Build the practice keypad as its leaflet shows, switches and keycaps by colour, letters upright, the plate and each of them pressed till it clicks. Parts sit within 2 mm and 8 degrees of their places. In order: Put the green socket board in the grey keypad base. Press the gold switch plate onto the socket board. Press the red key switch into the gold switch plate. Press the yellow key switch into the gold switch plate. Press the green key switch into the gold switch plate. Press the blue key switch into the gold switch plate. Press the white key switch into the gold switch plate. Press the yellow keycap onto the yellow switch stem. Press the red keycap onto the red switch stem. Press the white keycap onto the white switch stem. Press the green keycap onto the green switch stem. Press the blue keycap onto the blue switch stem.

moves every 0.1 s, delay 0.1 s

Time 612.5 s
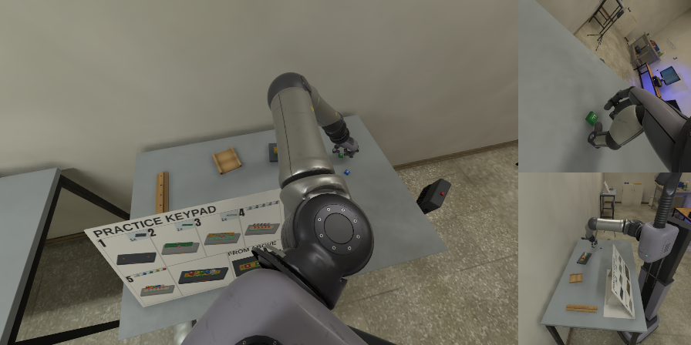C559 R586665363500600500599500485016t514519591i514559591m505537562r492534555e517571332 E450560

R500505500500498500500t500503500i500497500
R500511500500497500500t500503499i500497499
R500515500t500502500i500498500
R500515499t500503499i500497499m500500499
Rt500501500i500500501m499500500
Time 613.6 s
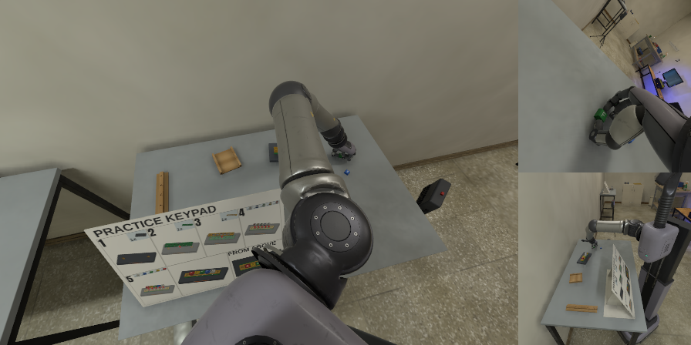C559 R586671364500600500599500488012t514522591i514556592m505537562r492534555e518576332 E450560

hold
Ri500495500
Rt500499499i500498499
Rt501501498i501496498m500500498r500500498
Rt501503497i501496497m500500497
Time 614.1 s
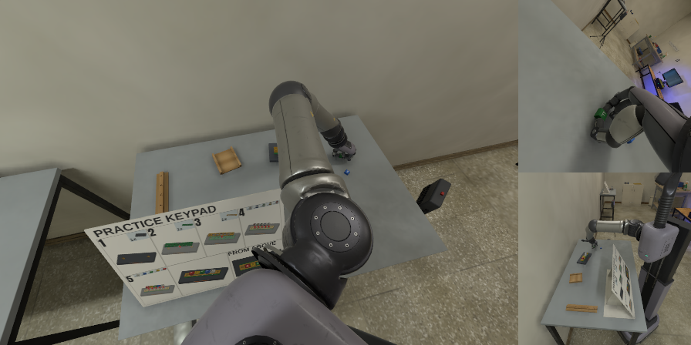C559 R586671364500600500599500488006t514526591i515552592m505537563r492534555e518575332 E450560

Rt501505498i501495498r500500497
Rm500500497
Rm500500497r500500498
Rr500500498
Rm500500497r500500498
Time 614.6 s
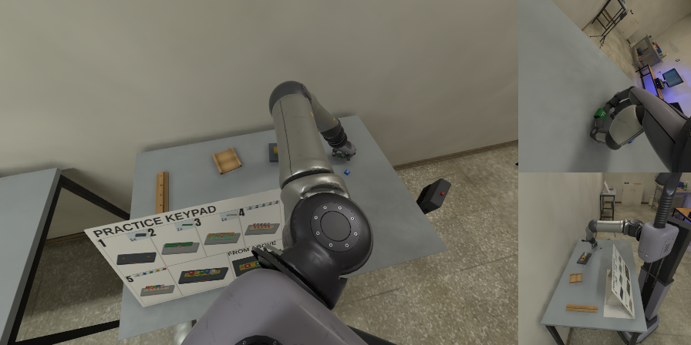C559 R586671364500600500599500488006t515525590i515551591m505537558r492534552e518576332 E450560

hold
R500497499m500500498r500500498
R500494500m500500498r500500498
R500486500
R499476499
R495465499500496500500m500501498r500501499
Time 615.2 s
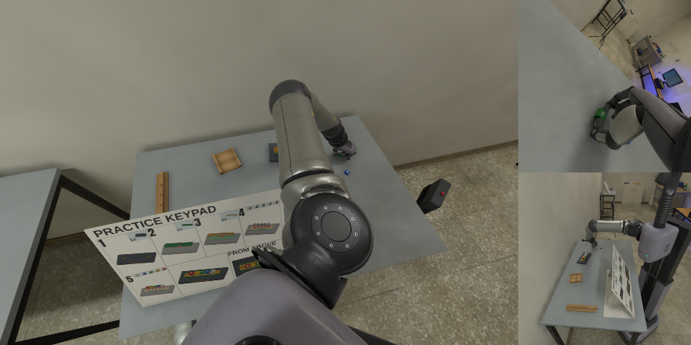C559 R586669364500600500599500488007t515525590i515551592m505537554r492534549e518574332 E450560

R488456500500490500500
R478459501500479500500
R467472502500469500500
R458486503500461500500r499501499
R454495503500457500500
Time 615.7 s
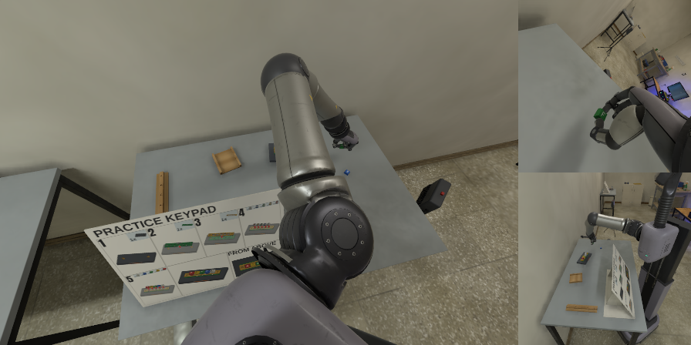C559 R580655364500600500600500506007t515525590i515551592m505538552r492535548e513559330 E450560

R451498504500455500500
R451499503500454500500
R451499503500454500500
R451499503500454500500
R451499503500454500500e499489496
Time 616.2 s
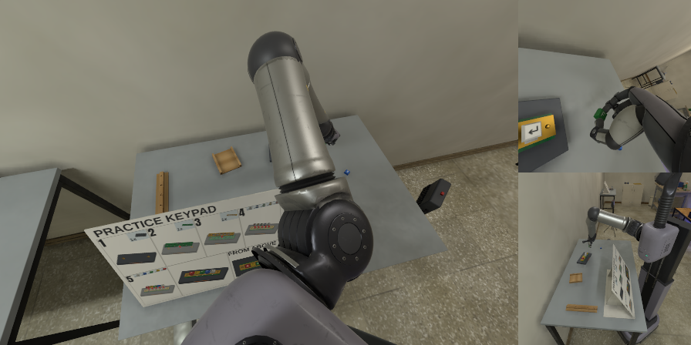C559 R562654366500600500578500563007t515525590i515551592m505538552r491536547e508550327 E450560

R451499504500454501500e500491497
R451500503500455501500e501494498
R452501503500456501500
R458506502501461501500
R469514502500471501500
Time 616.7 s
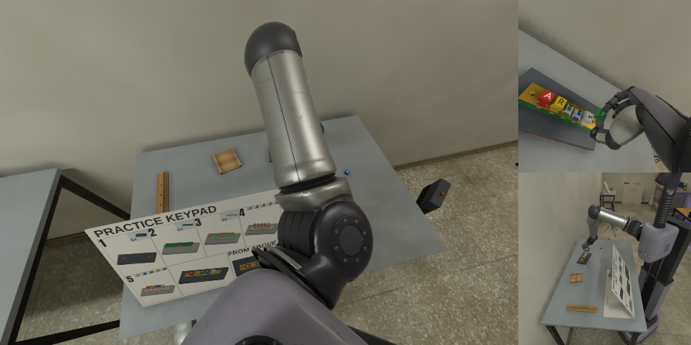C559 R542655368501600500525500597007t515525590i515551592m505538552r491536547e507546325 E450560

R481517501500482501500
R491513500
hold
hold
hold
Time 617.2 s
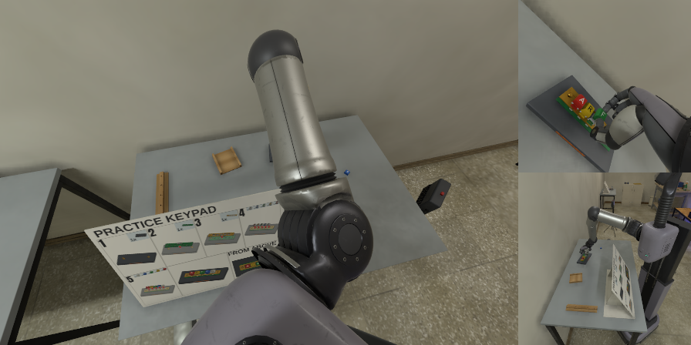C559 R534660368500600500498500600007t515525590i515551592m505538552r491536547e508550327 E450560

R499501499501501499500
R499503499501501498500
R499506499
R500507499
R500507499
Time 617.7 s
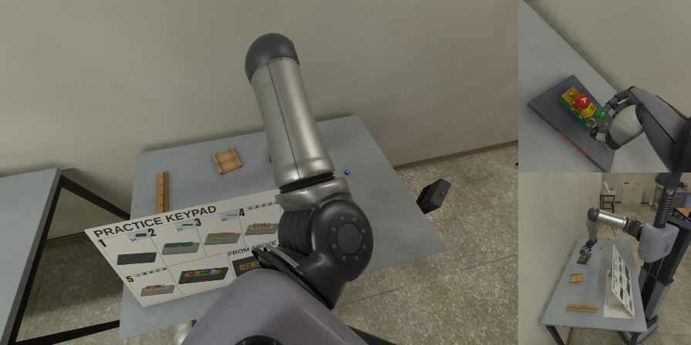C559 R534661368501600501499499600007t515525590i515551592m505538552r491536547e507551327 E450560

R500507499
R500507499
R499506499
hold
hold
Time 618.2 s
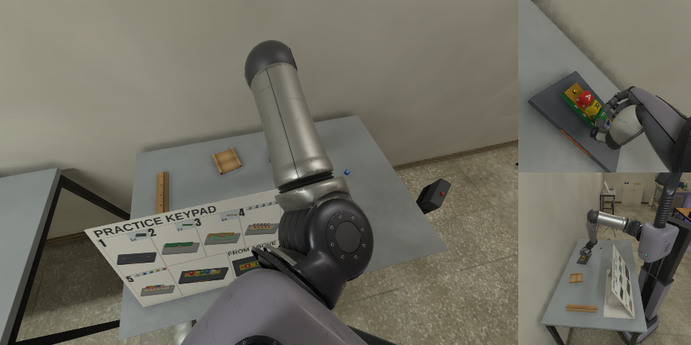C559 R534664368501600501499499600007t515525590i515551591m505538552r491536547e507554328 E450560

hold
R499499499t500504499i500496499
R499497499t500501500i500499500
R499496499t500499500i500501500
R500493499t500497500i500502500
R501484498500501500500t500496501i500504500
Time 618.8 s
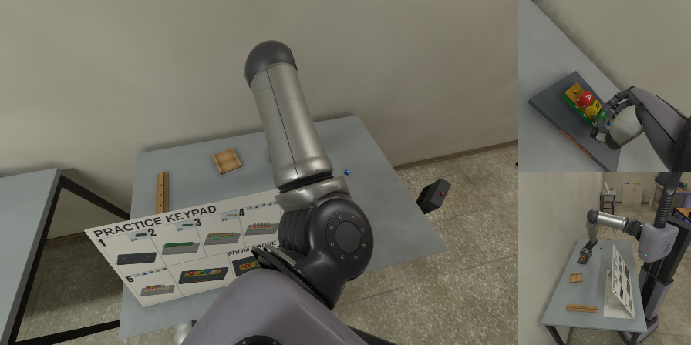C559 R534663368501600501499499600007t514525590i515552592m505538552r491536547e507554328 E450560

R503476497500504500500t500495500i500505500
R512474493500516500500i499506500m500499504r500499504
R522478489500529500500m500498506r501498505
R531487485500539500500m500499507r501498506
R535493483500545500500m500500505r500499505
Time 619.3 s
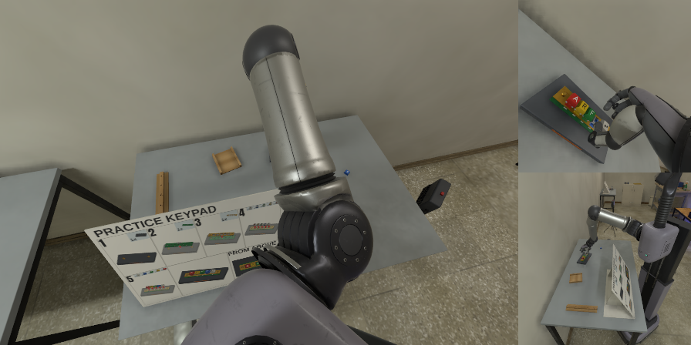C559 R537656367501600500512499599016t514519590i514559592m505537556r491535550e506547325 E450560

R537497482500547500500m500501504
R538499481500548500500r500500502
R537499482500548500500m500500502
R537499482500547500500
R537499482500547500500
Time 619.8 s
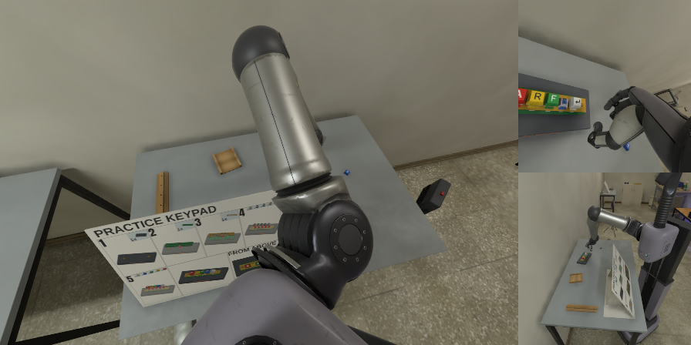C559 R552654360501600500569500572016t514519590i514559592m505537562r492534555e502548324 E450560

R537499481500547500500
R537499482501548500500
R537499482500548500500
R537499482500548500500e508523509
R537499482500547500500e514523510
